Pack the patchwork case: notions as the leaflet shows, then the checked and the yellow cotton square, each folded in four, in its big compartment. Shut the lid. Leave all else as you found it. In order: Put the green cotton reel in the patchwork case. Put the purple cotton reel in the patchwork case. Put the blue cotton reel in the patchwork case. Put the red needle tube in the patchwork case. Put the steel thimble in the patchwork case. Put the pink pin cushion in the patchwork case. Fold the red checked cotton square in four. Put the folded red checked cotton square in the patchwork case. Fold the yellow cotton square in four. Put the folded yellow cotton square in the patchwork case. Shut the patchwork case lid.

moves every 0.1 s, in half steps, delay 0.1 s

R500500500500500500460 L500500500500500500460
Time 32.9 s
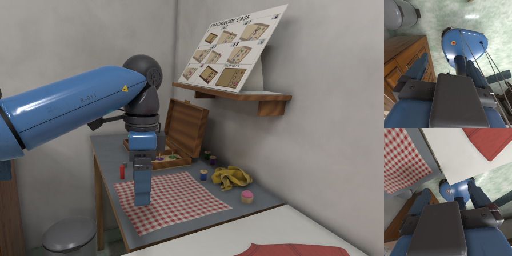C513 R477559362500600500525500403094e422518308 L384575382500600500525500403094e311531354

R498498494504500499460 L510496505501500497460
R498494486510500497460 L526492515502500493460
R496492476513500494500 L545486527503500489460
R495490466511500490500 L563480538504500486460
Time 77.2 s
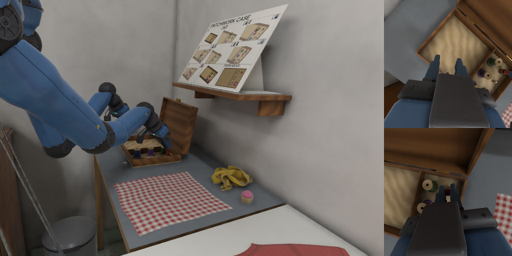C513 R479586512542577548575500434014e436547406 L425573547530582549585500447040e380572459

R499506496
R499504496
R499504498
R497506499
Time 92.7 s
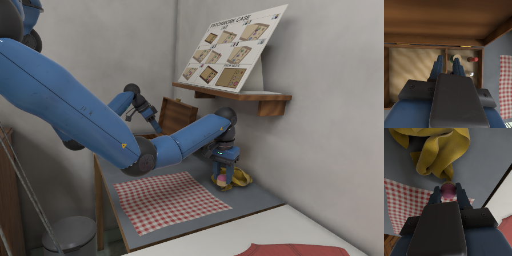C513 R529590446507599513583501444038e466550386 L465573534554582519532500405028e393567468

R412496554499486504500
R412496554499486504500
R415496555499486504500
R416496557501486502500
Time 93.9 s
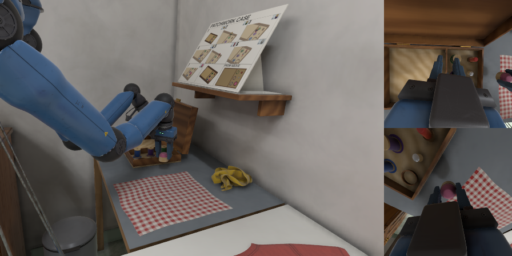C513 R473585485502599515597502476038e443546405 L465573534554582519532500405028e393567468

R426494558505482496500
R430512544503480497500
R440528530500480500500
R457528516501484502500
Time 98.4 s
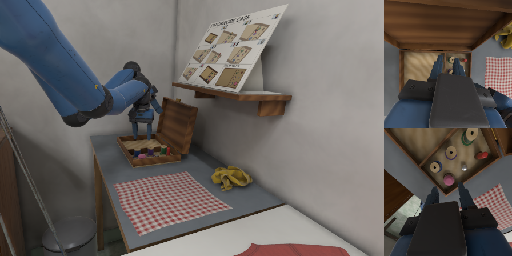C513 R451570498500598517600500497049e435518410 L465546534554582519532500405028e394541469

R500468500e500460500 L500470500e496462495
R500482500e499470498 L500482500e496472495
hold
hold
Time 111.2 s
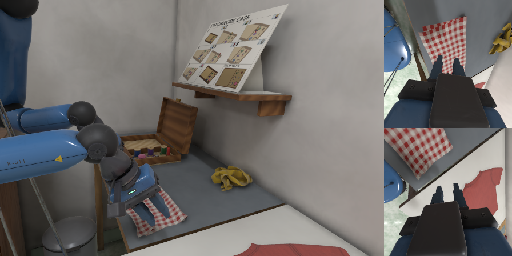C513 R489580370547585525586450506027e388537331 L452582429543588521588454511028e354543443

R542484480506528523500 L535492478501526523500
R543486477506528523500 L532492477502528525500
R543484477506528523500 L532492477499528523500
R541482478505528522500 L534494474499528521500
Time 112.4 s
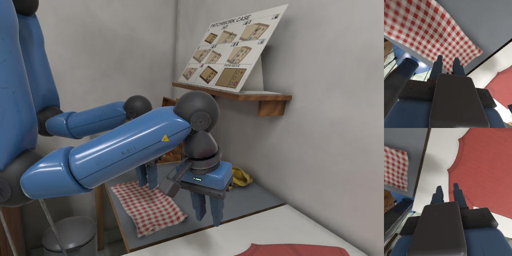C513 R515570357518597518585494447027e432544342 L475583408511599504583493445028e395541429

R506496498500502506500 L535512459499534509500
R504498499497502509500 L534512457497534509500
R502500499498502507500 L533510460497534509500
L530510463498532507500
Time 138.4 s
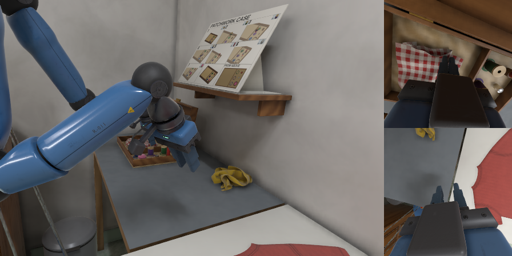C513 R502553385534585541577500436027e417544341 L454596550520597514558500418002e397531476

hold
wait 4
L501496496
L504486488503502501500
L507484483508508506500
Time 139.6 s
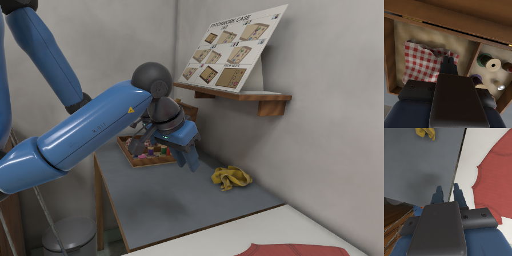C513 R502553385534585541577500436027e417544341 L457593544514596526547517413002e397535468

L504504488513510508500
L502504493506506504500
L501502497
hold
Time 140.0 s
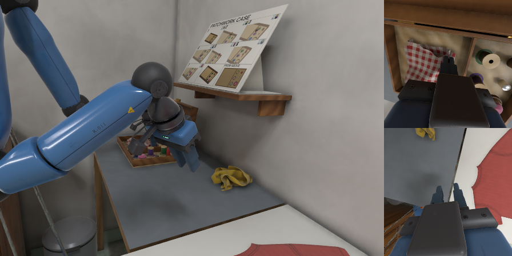C513 R502553385534585541577500436027e417544341 L457594543511594531542524412002e397536466

hold
hold
L500500500500500500522
hold
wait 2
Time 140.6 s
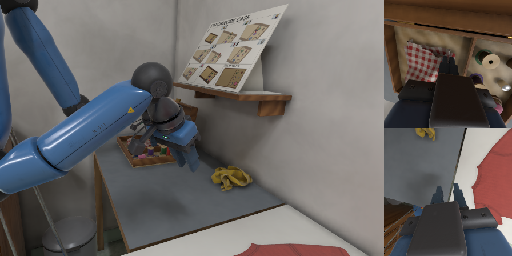C513 R502553385534585541577500436027e417544341 L457594543511594531542524412019e397536466

hold
hold
L497486497
L494464489
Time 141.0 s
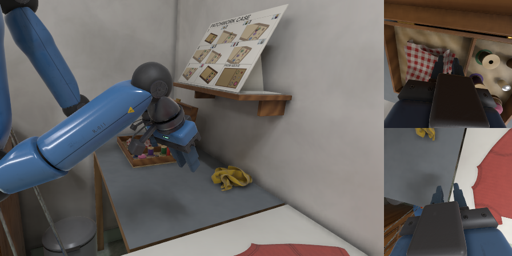C513 R502553385534585541577500436027e417544341 L457593543511594531542524412024e396536465

L495450478500504500500
L496446470501510502500
L500450462501518504500
L508460455502528506500
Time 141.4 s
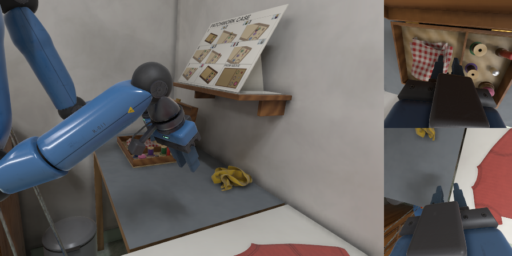C513 R502553385534585541577500436027e417544341 L456582536513594531534525409024e394538461

L511470450500536506500
L512470448500538506500
L512472448501536508500
L512472448501536508500
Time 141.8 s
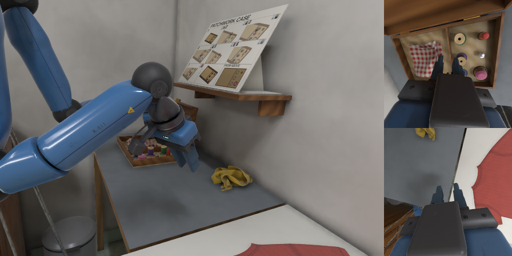C513 R502553385534585541577500436027e417544341 L459575525516595527506527404024e392540457

L512472448500536506500
L512472448500538506500
L511470450501538508500
L511470450501536508500
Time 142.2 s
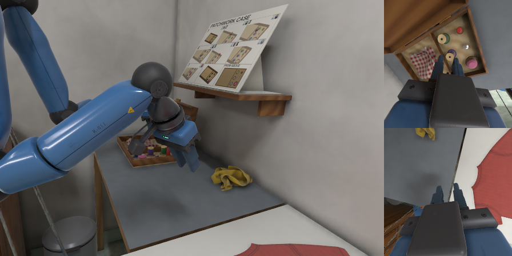C513 R502553385534585541577500436027e417544341 L462568513518596523477527406024e392540454

L512472448500536506500
L511474450500534506500
L508478460499528504500
L506486473499520504500
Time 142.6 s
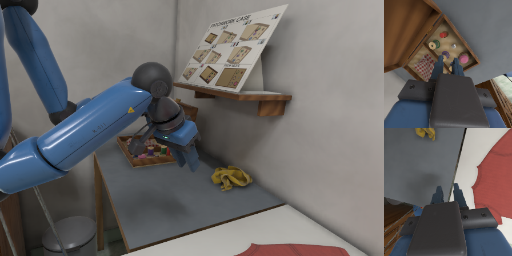C513 R502553385534585541577500436027e417544341 L464563502519596519453526416024e393540452

L503492484499512503500
L502494493500506500500
L501496496
hold
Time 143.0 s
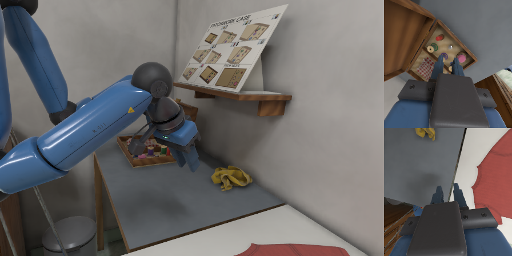C513 R502553385534585541577500436027e417544341 L465561500519597518448525419024e393540451

hold
L500500500
hold
B500500495
B500500482
B500500466
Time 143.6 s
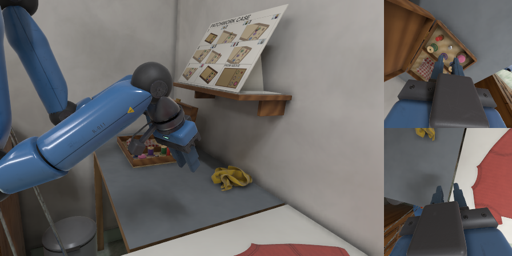C513 R502553383535585540576500435027e416544340 L466561499519597518447525419024e395540451

R499500498 B500500451
B500500442
B500500439
B500500443
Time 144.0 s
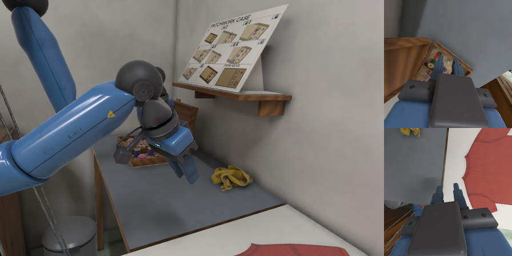C513 R501553364540585534565500424027e408544334 L484561484522597515435525429024e407540447

B500500453
B500500468
B500500485
hold
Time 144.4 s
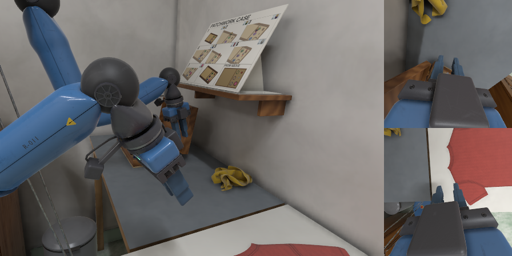C513 R498553348544585529555500417027e403544331 L496561469523597512426525437024e413540444

hold
hold
hold
hold
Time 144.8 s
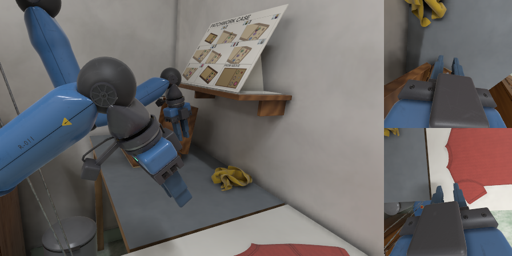C513 R498553349544585529555500416027e403544331 L496561470523597512426525437024e413540444

R500502500 L500502500
R500512500e500514500 L500512500e500514500
R500528500e500530500 L500528500e500530500
R500542500e498540501 L500542500e500540500
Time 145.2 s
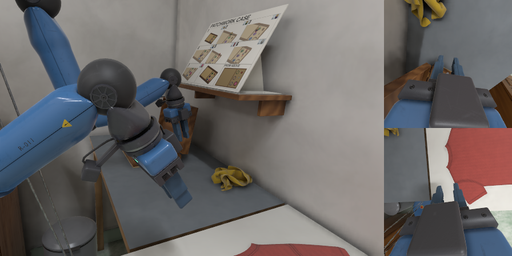C513 R498555348544585529555500416027e403547331 L496564469523597512426525437024e413544444

R500550500e494540500 L500550500e496542499
R500548500e494540500 L500548500e496542499
R498540501e498540501 L500540500e500540500
R498538501e500540500 L498538501e500540500
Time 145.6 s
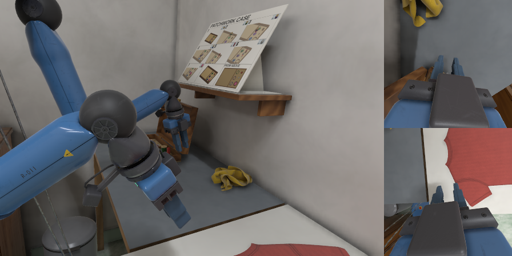C513 R498566348544585529555500416027e402556331 L496574470523597512426525437024e413553444

R500540500e500540500 L500540500e500540500
R500540500e500540500 L500540500e500540500
R500536500e502540499 L500538500e500540500
R500534500e503540501 L500534500e502540499
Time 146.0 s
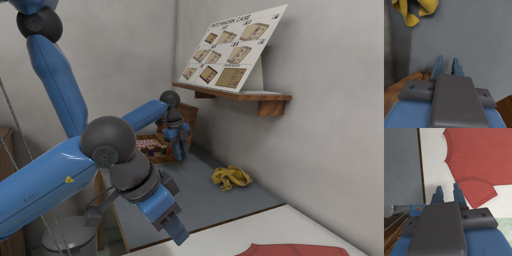C513 R498575349544585529555500416027e402565331 L496583470523597512426525437024e412562444

R500528500e508540499 L500528500e504538501
R500514500e508526499 L500514500e504526501
hold
hold
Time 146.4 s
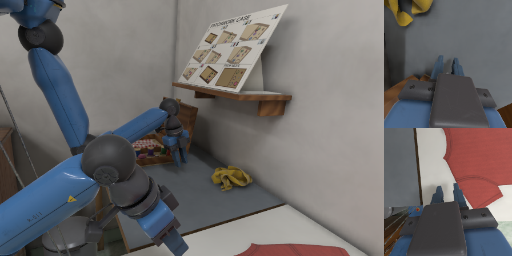C513 R498580349544585529555500417027e404571331 L496588470523597512426525437024e413567444

hold
hold
L521502506497500505515
L547502514495500510500
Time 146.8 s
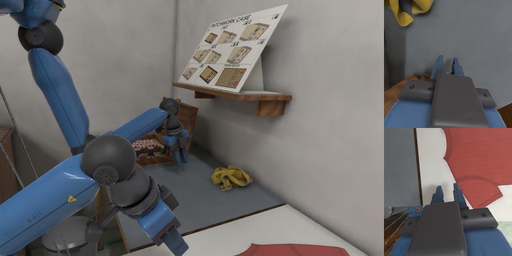C513 R498580349544585529555500417027e404571331 L496588470523597512426525437024e416566445

L573502523492500515500
L587504528491500518500
L592504529491500518500
L587504526492500515500
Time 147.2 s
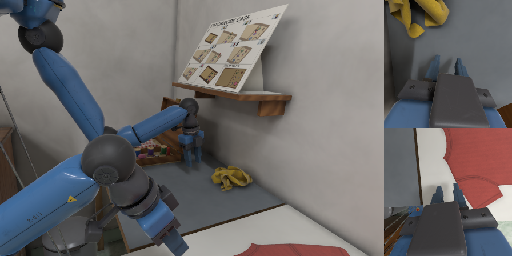C513 R498580349544585529555500416027e404571331 L513589475511599506424512436039e437555451

L575506522494500513500
L562508516495500510500
L548508512497500505500
L533508506499500503500
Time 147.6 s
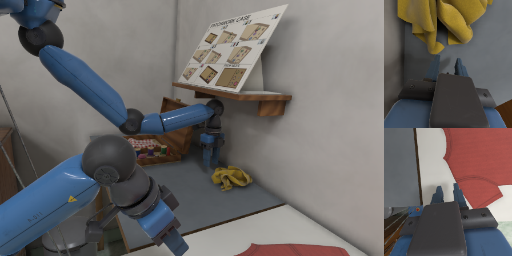C513 R498580349544585529555500416027e404571331 L529591479501600501423501436039e453540457

L518504503
hold
hold
L506516498501504497500
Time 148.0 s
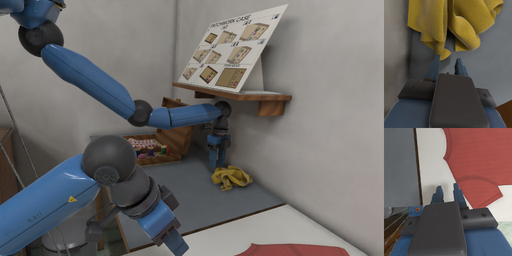C513 R498580349544585529555500416027e404571331 L532592480500600500423500436039e456537457

L512532498503506495500
L510538499503504495500
L502536499
L498528501
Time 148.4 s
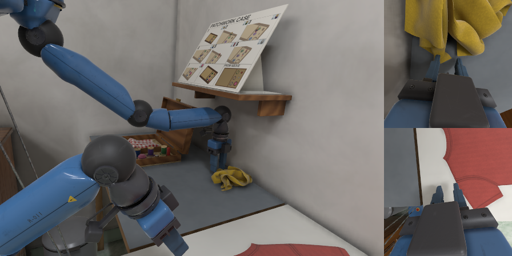C513 R498580349544585529555500416027e404571331 L534598480502600501421503438039e456537457

L496526499
hold
hold
L498510501
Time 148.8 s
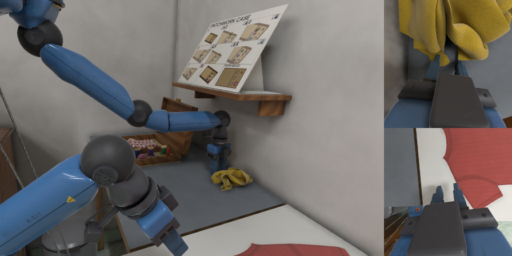C513 R498580348545585529555500416027e403571331 L534601480503600502421504438039e456537457

hold
L498510501501500502500
hold
L499510503501500502490
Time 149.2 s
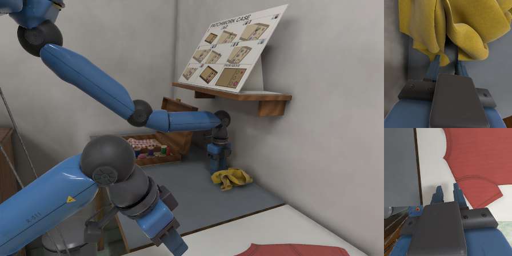C513 R498580348545585529555500416027e404571331 L534601480503600502421504439039e456537456

L504510505499500503490
L509510510498500501490
L513510515500500500490
L513510513501500502468
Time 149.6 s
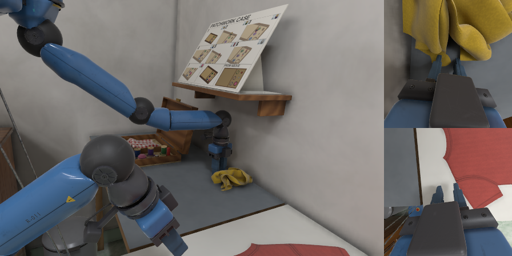C513 R498580348545585529555500416027e404571331 L536601481503600502421504439029e458533458

L510510511
L504510507
L499510503
hold
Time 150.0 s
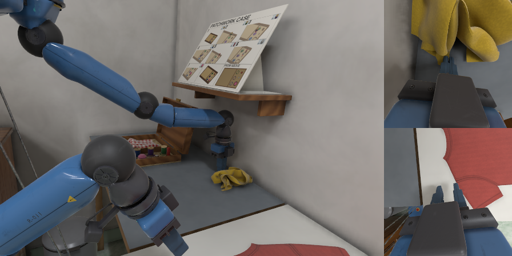C513 R498580348545585529555500416027e404571331 L538601483503600502421504439002e461529459

hold
hold
R500504513502498499508 L496500499
R498506526503496497500 L492488496500498500500
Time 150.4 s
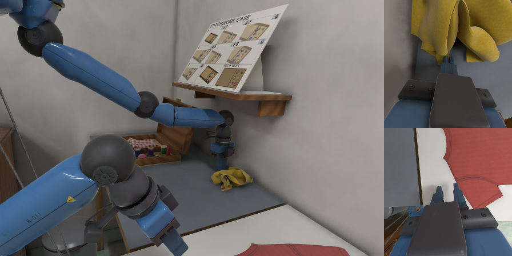C513 R498580349545584530556500417027e403571331 L538601482503600502421504439002e460530459

R497506535504494494500 L484476490503500495500
R493504538504492494500 L475468481504500492500
R493506544506490494500 L466464473506500487500
R493510555508488491500 L460460467507500483500
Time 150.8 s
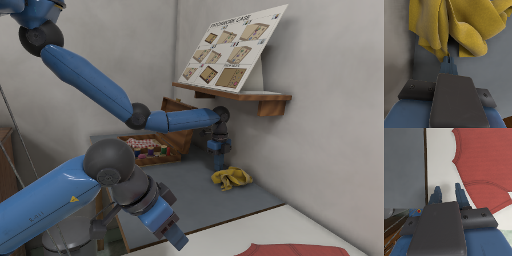C513 R497581358546581535560500420035e400571330 L533594479509599505422511439002e451543454

R493512561508488491500 L453456461508500480500
R491510564510488491500 L450452455512500477500
R491510564510488491500 L446450450514500472500
R491512564510486491500 L442446445513500470500
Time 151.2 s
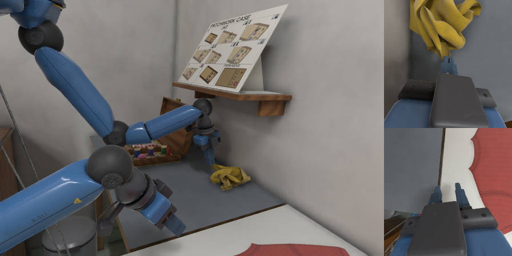C513 R495584372548576544567501426035e396570328 L522584469528595514425530441002e433558446

R490512566510486491500 L440442444513500470500
R491512568510486491500 L442440445514500472500
R492510566510486491500 L446436444513498475500
R493510557508488493500 L448432445513498475500
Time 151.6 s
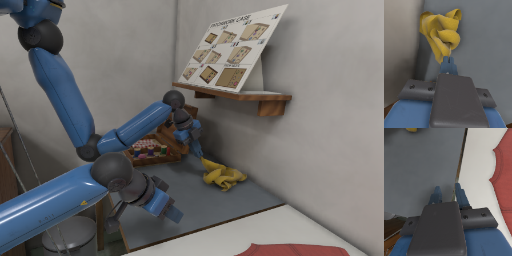C513 R493587387548569555575500434035e395570325 L509570457547585523435551444002e416566439

R494508546506492494500 L452430449513500477500
R496504533504494494500 L455434454512500479500
R497504522503494497500 L464444459509500482500
R498502513504496499500 L476462472506500487500
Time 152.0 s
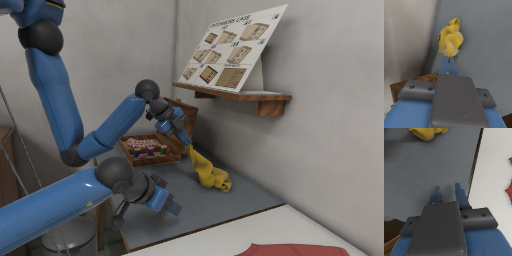C513 R493588395547565559578500438035e396570325 L499556446560574530444566450002e408569435

R498500507 L487480485504500492500
L496492495
R501500502499500498500
L500498500
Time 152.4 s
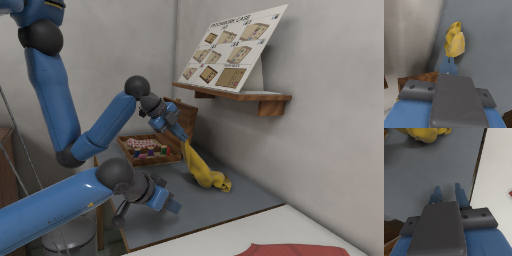C513 R492588396547564560579500438035e396570325 L498554444562572532446568451002e406569434

hold
hold
L500500500
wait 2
R500494500 L500494500
R499484498e500484500 L500484500e500484500
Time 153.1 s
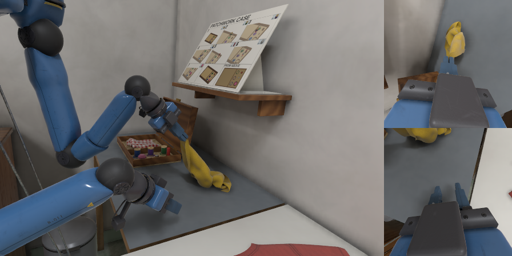C513 R492588396547564560579500438035e396570325 L498554444562572531446568451002e407569434

R500474500e500470500 L500474500e498470501
R500466500e500462500 L500466500e496462501
R500458500e500460500 L498458501e502460499
R500450500e503460501 L498450501e508458499
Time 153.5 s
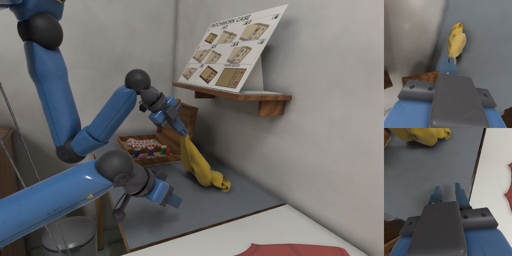C513 R492582396547564560579500438035e396562325 L498547444562572531446568451002e407561434

R500452500e503462501 L500452500e508458499
R500458500e500460500 L500458500e504460499
R500460500e500460500 L500460500e500460500
R498460501e500460500 L500460500e500460500
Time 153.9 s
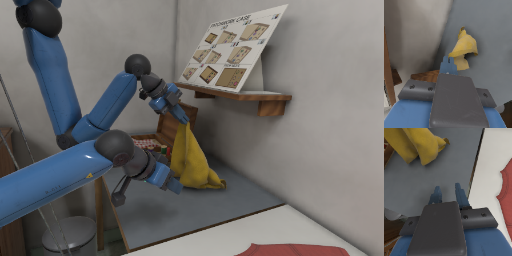C513 R493571396547564560579500438035e396554325 L498537444562572532446568451002e408552434

R498458501e500460500 L500458500e502460499
R500460500e500460500 L499460498e500460500
R500460500e500460500 L499460498e500460500
R500462500e500460500 L500462500e498460501
